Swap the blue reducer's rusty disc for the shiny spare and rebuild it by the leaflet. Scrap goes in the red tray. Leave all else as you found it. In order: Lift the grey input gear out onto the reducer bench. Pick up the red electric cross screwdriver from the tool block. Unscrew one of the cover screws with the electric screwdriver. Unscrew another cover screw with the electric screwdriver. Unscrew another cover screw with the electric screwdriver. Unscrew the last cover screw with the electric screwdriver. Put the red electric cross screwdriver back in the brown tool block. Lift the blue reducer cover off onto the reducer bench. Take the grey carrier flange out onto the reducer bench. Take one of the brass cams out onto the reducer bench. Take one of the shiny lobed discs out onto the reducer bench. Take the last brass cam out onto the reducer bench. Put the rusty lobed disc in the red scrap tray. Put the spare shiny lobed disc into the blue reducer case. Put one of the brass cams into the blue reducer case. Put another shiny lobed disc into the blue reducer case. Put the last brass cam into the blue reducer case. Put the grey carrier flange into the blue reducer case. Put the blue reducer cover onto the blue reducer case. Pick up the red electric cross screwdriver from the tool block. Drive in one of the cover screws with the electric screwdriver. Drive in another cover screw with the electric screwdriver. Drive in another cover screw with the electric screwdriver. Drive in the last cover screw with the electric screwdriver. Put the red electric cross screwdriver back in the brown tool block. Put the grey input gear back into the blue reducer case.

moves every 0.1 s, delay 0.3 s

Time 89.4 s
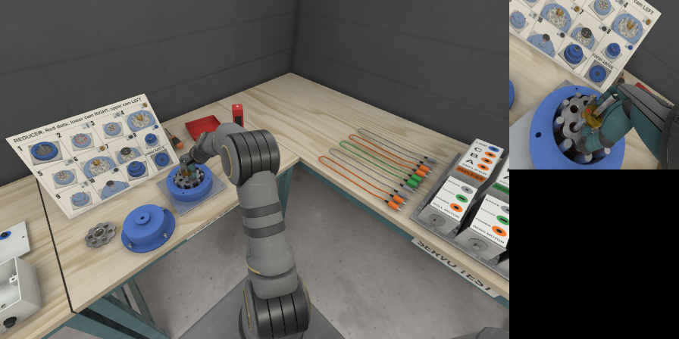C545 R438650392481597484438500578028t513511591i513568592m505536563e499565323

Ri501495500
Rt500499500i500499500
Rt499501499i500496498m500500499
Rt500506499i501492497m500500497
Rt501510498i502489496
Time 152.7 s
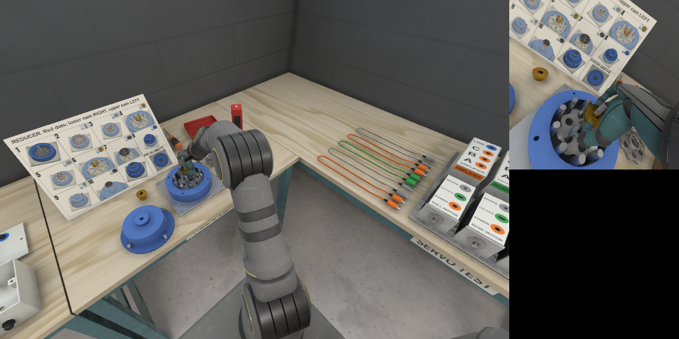C545 R438644392481597484436500577019t515517591i514560592m505538552e496563319

R501474500
R500479501
R500488500
hold
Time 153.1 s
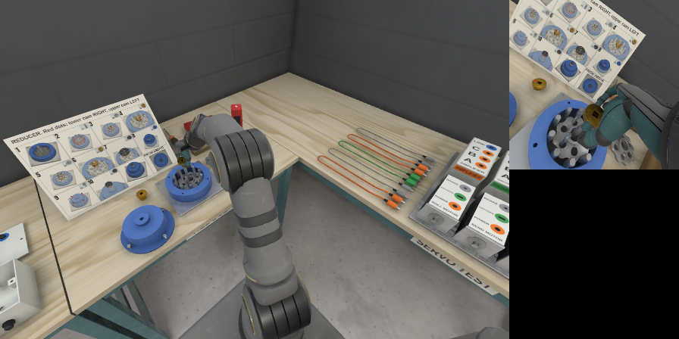C545 R438634392481597484436500577019t515517591i514560592m505538552e496560315

hold
hold
R501501500500499500500
R501503499500498499500
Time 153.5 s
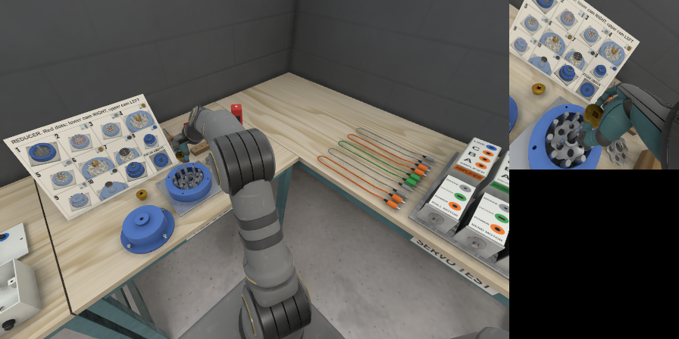C545 R438629392481597484436500577019t515517591i514560592m505538552e496558314

R501507499
R500511499
R500518500
R500525500
R500530500
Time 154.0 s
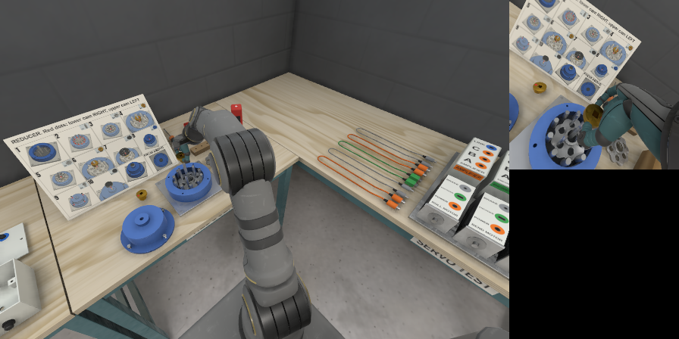C545 R438630392482597484435500576019t515517591i514560592m505538552e496559314

R501532500
R501530500
R501526500t500510497i501489495
R501523500
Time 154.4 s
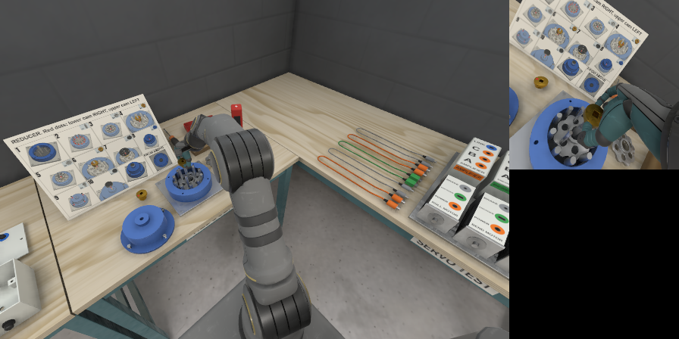C545 R438637392482597484434501575019t515517591i514560592m505538552e496561316

R501522500
R501522500
R501521500
R501518500
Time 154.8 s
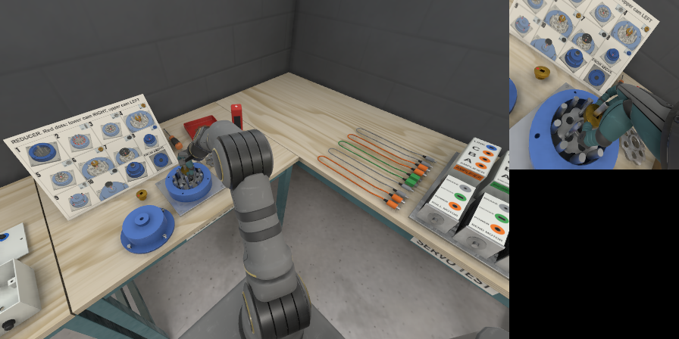C545 R438647392482597484435501576019t515517591i514560591m505538552e496563320

R501515499
R500512499500499500500
hold
hold
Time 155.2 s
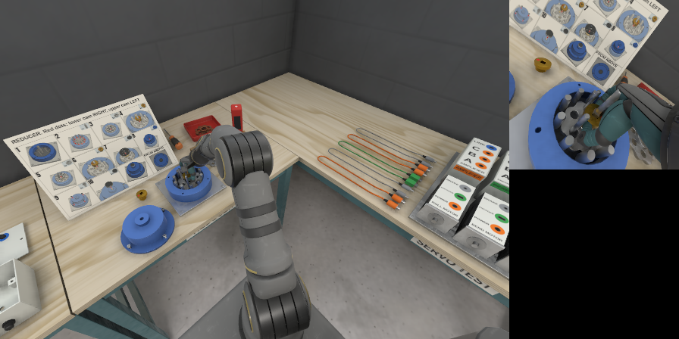C545 R438654392482597484435501576019t516517591i514560591m505538552e496566324

hold
R500496499
R500491499
R500482499
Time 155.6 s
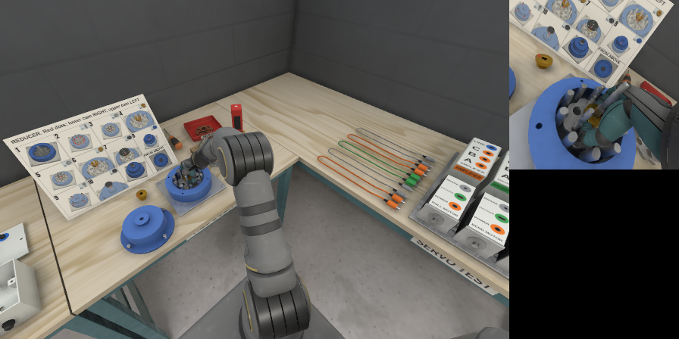C545 R438657392481597483434501575019t516517591i514560591m505538552e496568325

R500473499
R500467499
R500465499
R501465499
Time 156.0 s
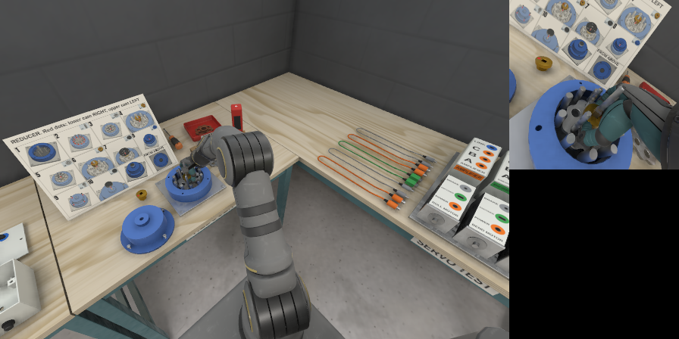C545 R438654392482597482434501575019t515517591i514560591m505538552e497567324

R501465500
R501465500
R500466500
R500471500
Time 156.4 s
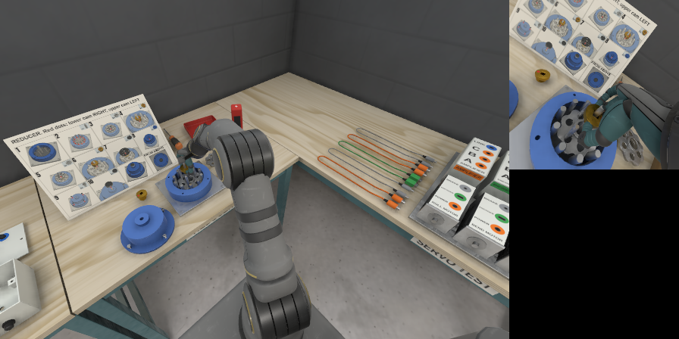C545 R438642392482597484434501575019t515517591i514560591m505538552e496562319

R500477500
R501485500
hold
hold
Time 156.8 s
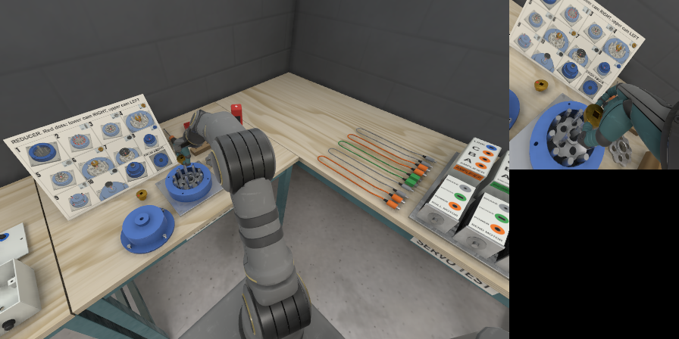C545 R438631392482597484434500575019t515517591i514560591m505538552e496559315

hold
R499504500
R499508500
R499514500
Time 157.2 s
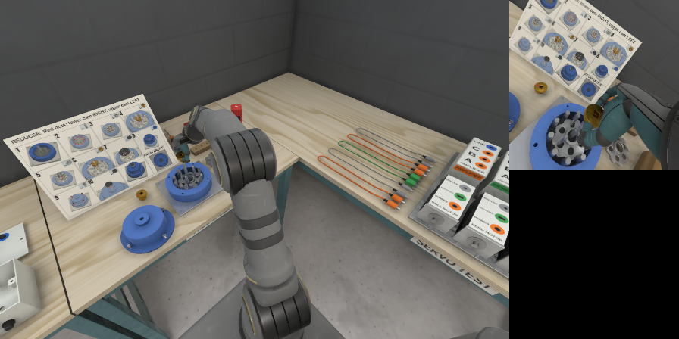C545 R438629392482597484434501575019t515517591i514560591m505538552e496559314

R500517500
R500524500
R500529500
R500530500
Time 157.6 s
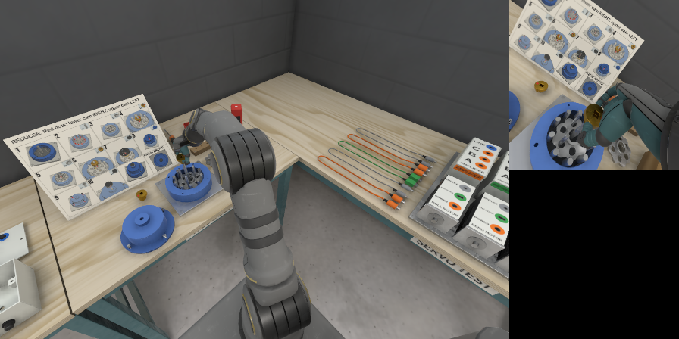C545 R438632392482597484434501575019t515517591i514560591m505538552e496559315

R500528500
R500524500e496507508
R500521500
R500520500
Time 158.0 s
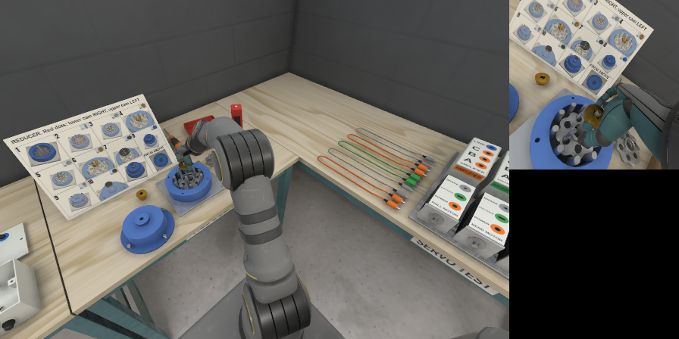C545 R438641392482597483434501575019t514517591i514560591m505538552e496561318

R500520500
R500520500
R500518500
R500516500
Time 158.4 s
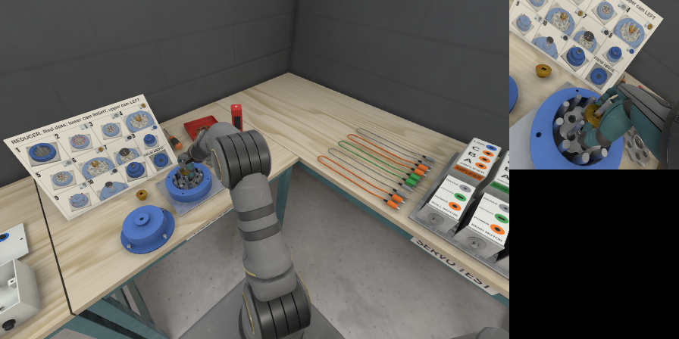C545 R438649392482597484434501575019t514517591i514560591m505538552e495564321

R500515499
R499511498
hold
hold
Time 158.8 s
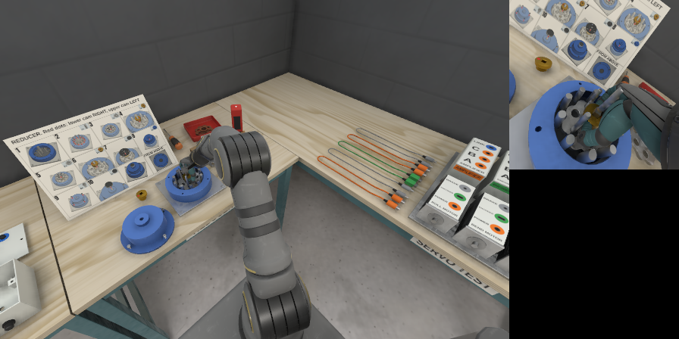C545 R438655392482597483434501575019t515517591i514560591m505538552e495567324

hold
R499497499
R499491499
R499482499
R499473498
R499467498
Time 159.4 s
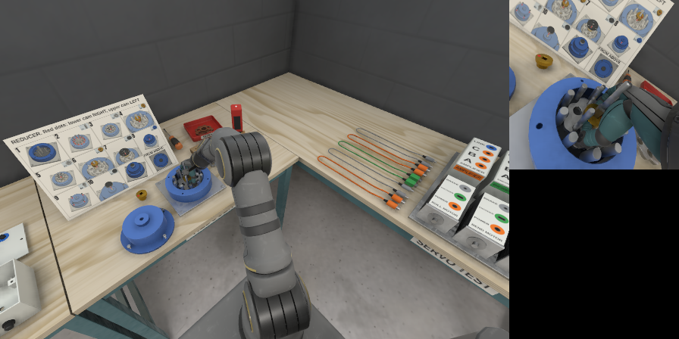C545 R438657392481597482434501575019t515517591i514560591m505538552e495568325

R500465499
R500465500
R500465500
R500465500
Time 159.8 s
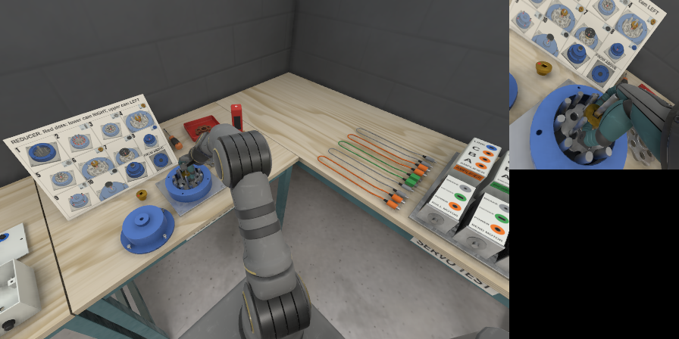C545 R438650392482597483434501575019t515517591i514560591m505538552e495565321

R500466500
R501471500
R500477500
R501486500
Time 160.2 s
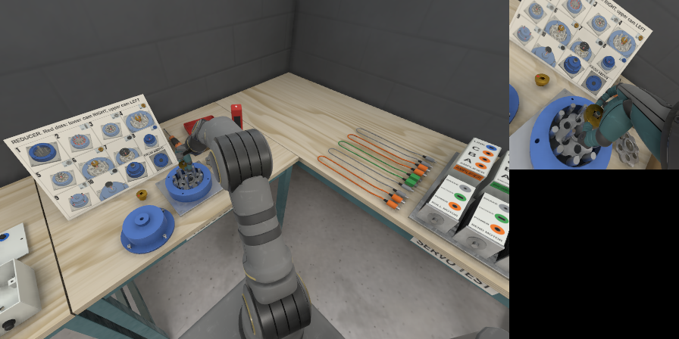C545 R438638392482597484434500575019t514517591i514560591m505538552e495561317

R500493500
hold
R500499501
hold
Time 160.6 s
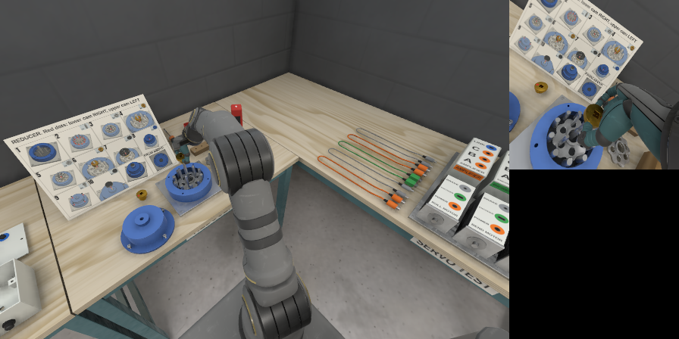C545 R438630392482597484434500575019t514517591i514560591m505538552e496559314

hold
R501503500
R501508500500501499500
R501513501
R500517501
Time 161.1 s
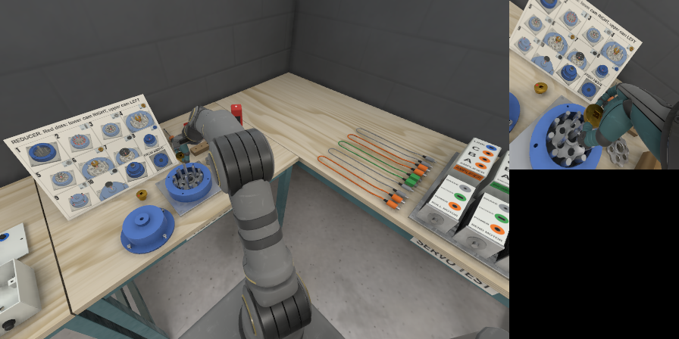C545 R438629392482597484434501575019t514517591i514560591m505538552e496559314

R500524500
R500530500
R501530500
R500527500
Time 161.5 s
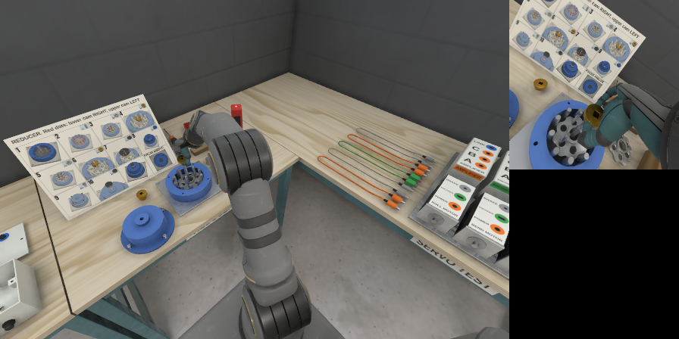C545 R438634392483597484435501576019t514517591i514560591m505538552e495560315

R501523500
R501521501
R501520501
R501520500
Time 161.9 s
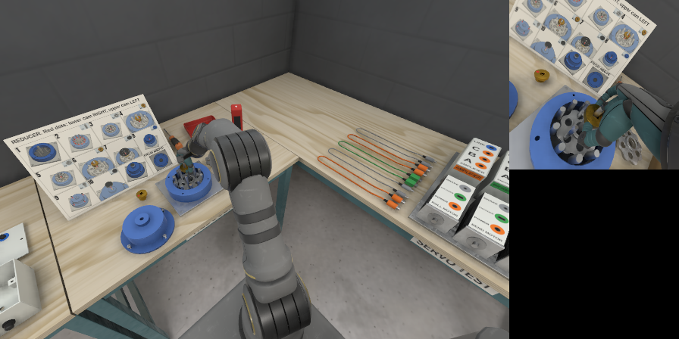C545 R438644392483597484435501576019t514517591i514560591m505538552e495562318

R501519500
R501518500
R501516500
R500515499
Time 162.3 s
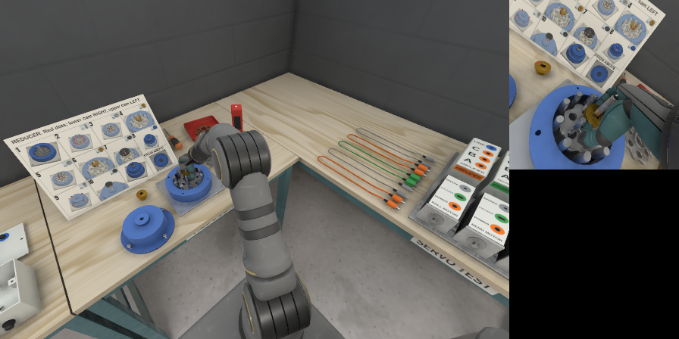C545 R438651392483597484435501576019t515517591i514560591m505538552e495565322

hold
R500506499
hold
hold
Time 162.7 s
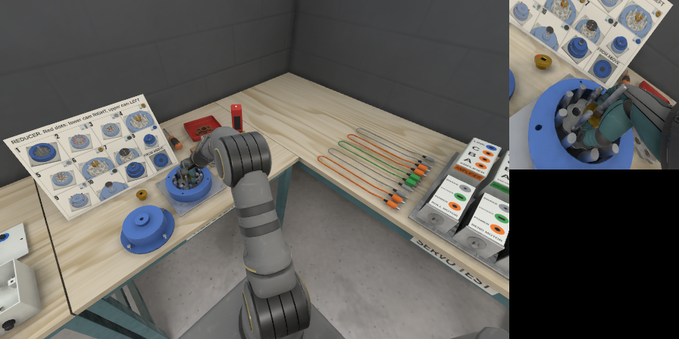C545 R438656392482597483435501576019t516517591i514560591m505538552e495567324

hold
Rt500508498i501492498
Rt500503499i500497499
Rt500499500i500501500
Rt499498500
Rt499498500i500501500
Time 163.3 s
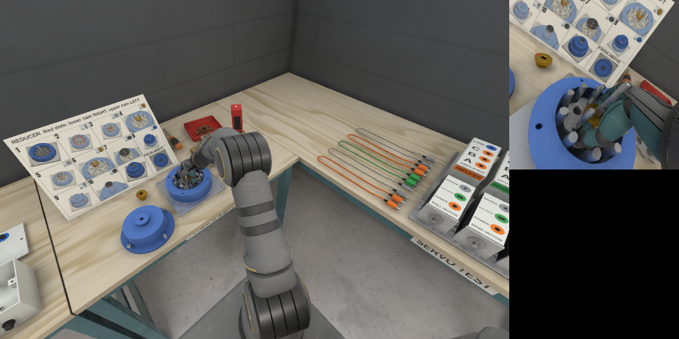C545 R438657392482597483435501576019t516517591i514560591m505538552e496568325

Rt499497500i500502500
Rt500495500i499505500m500500502
Rt498495500i499506500m500499505
Rt497497500i499504500
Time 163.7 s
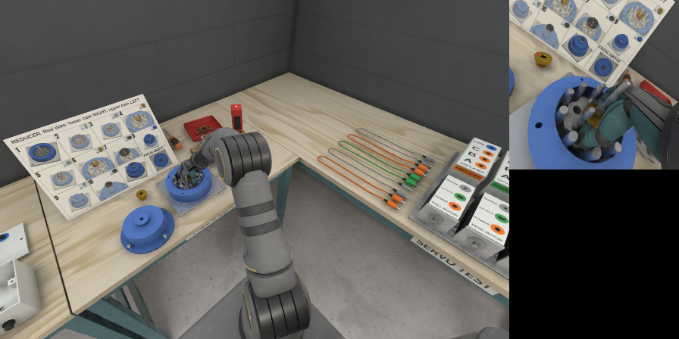C545 R438657392482597483435501576022t516515591i514562591m505538552e496568325

Rm500500505
R499499498m500500505
R499495498t499501499m500500505
R499489498
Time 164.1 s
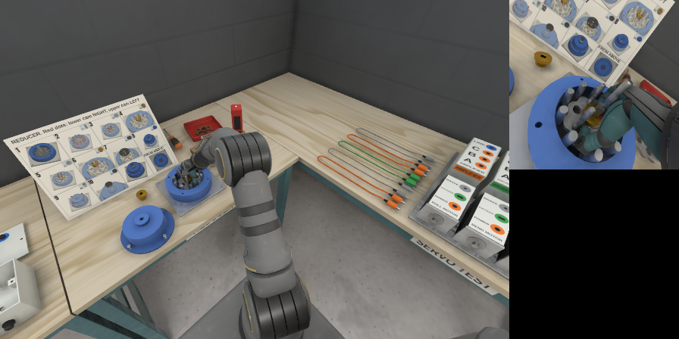C545 R438657392483597483435501576029t514510591i513568591m505537556e496568325

R499478499
R499467499
R498458499
R499453499
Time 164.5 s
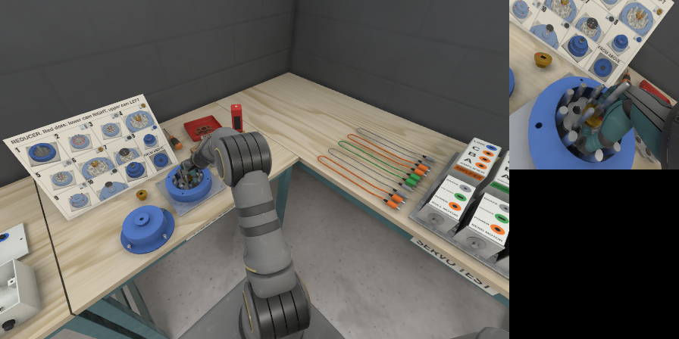C545 R438656392482597483435502576029t513511591i513568591m505537562e496567324

R500452500
R500454500
R501464500
R500475500
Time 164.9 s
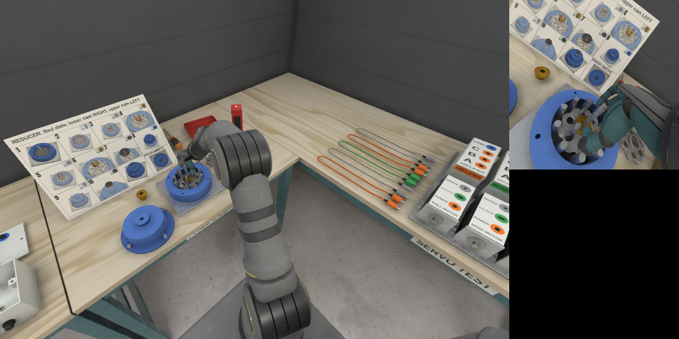C545 R438644392483597484435501576028t512511590i513568591m505537562e495562319

R501486501
R500494501
hold
hold
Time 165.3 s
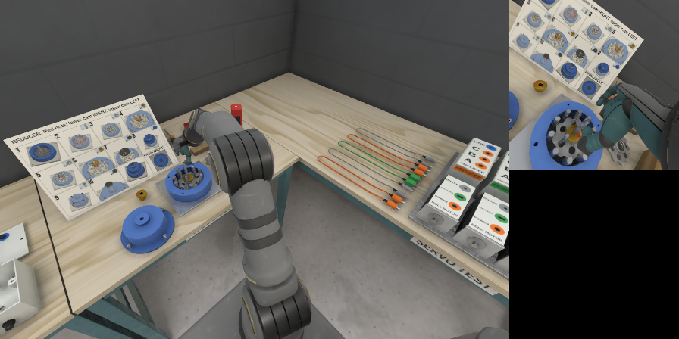C545 R438630392483597484435501576028t512511590i513568591m505537562e496559314

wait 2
R504500506500501500500t501502500i500498500
R508501513500504501500i500497500
R516506525500509501500i500498500
R523513535500514501500t500503500i500496500m500500499
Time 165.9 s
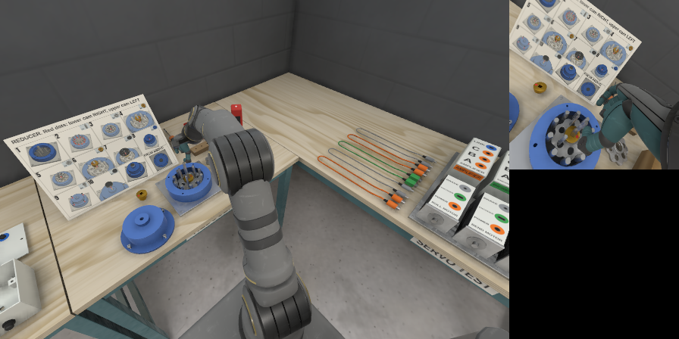C545 R438629392483597484435501576028t512511590i513568591m505537562e496559314

R529522544500518500500t500500501i500500501m500499500
R531531548500520500500t500499500i500501500
R532536549500521501500m500500501
R531538549501521501500
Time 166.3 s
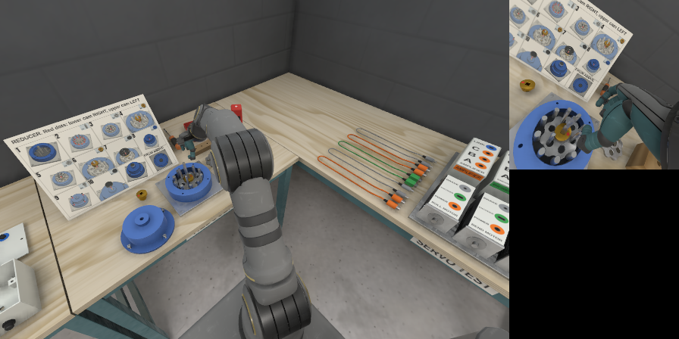C545 R442631399481597485441501581025t513513590i513565591m505537562e496561317

R530536546501520501500
R527532542501518500500
R522523533501513500500
R515514524501509500500
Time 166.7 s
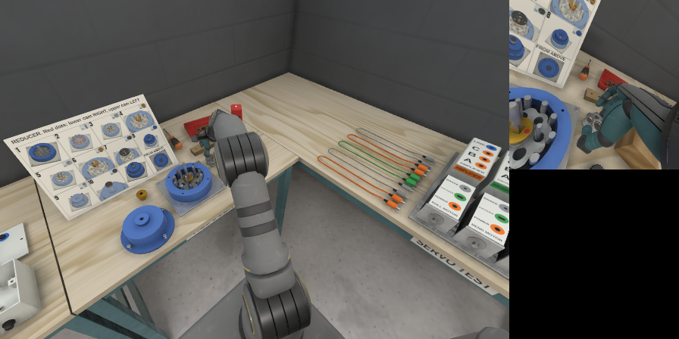C545 R453642416477597490462501593026t513513590i513566591m505537563e495569326

R508506513
hold
R501501501
R500500500
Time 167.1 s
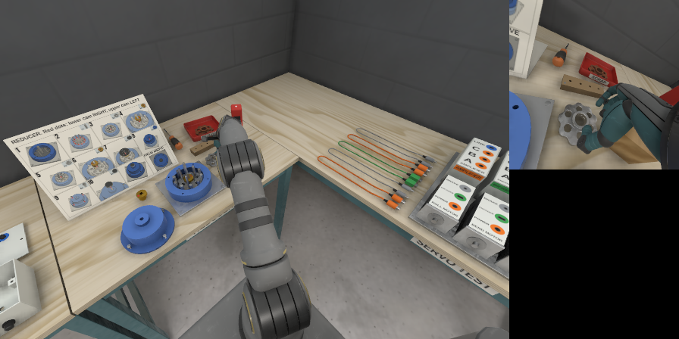C545 R461651428475597494479501598026t513513590i513566591m505537563e494579333

hold
R499500500
R498503500
R495508501500499500500
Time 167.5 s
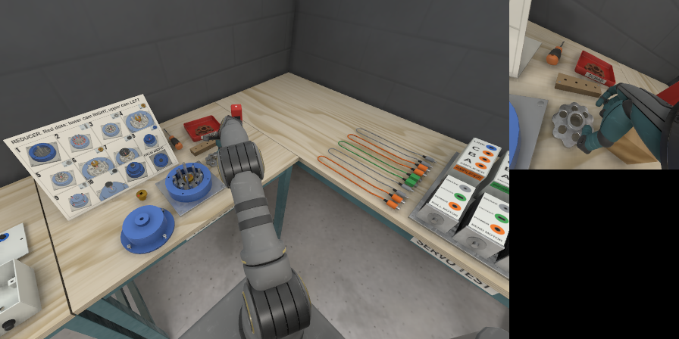C545 R462652430475597495481500598026t513513590i513566591m505537563e494581334

R491517501500498500500
R488524502500497500500
R490527501500497500500
R494525501
R498519500
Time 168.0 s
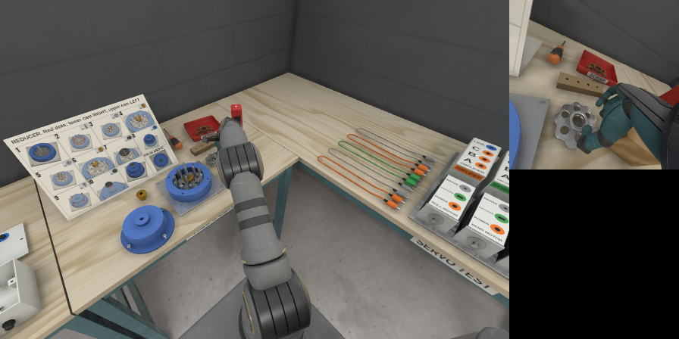C545 R460654430475597495480500598026t513513590i513566591m505537563e493582335

R500515500
R500509500
hold
hold
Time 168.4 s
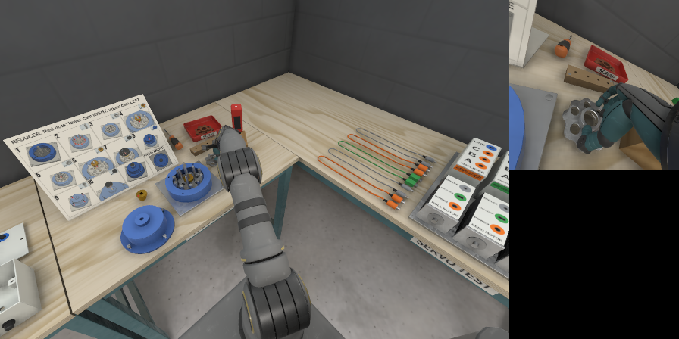C545 R457663430476597494477500597026t513513590i513566591m505537563e493588337

Rt500502500i500497500
Rt500504500i500495500
hold
Rt500503500
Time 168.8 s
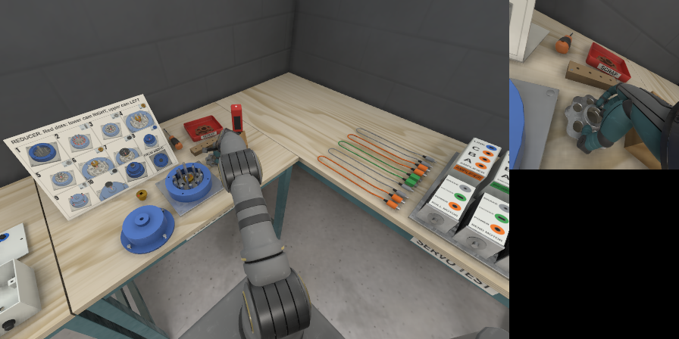C545 R457665430476597494477500597026t513513590i513566591m505537563e493589338

Rt500499500
Rt500504499i501493498m500500498
Rt501509498i502489496m500500497
Rt501511497i502488495
Rt501511497i502487495m500500497
Rt501513497m500500497
hold
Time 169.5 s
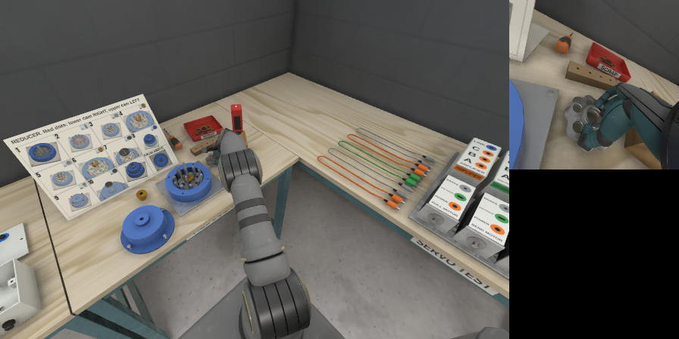C545 R457665430476597494477500597020t513516590i514561591m505537560e493589338

Rm500500497
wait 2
R500494500m500500498
R500488499
R498476496501499500500
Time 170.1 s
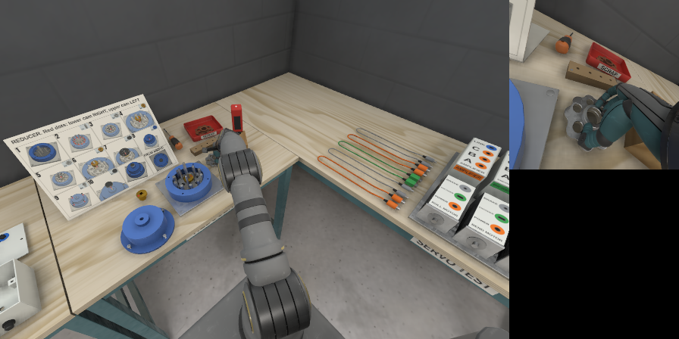C545 R457665430476597494477500597020t513516591i514561591m505537556e493589338

R496466492500498500500m500501498
R492454485500496500500
R489447479500494500500e497465478
R487443473500491500500e498463474
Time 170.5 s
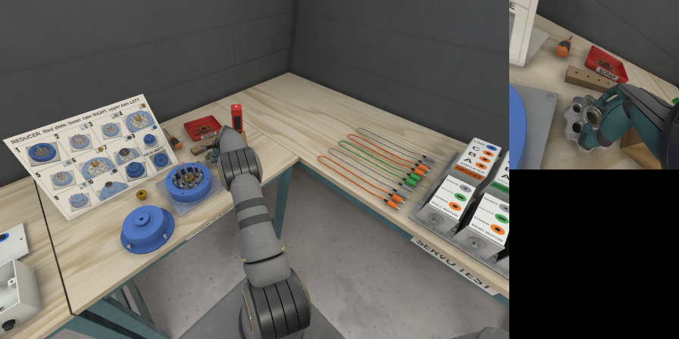C545 R457661429476597494477500597020t513516591i514561591m505537554e493587337

R485445469500489500500
R482449464500487500500
R478455459500485500500
R476464454500483500500
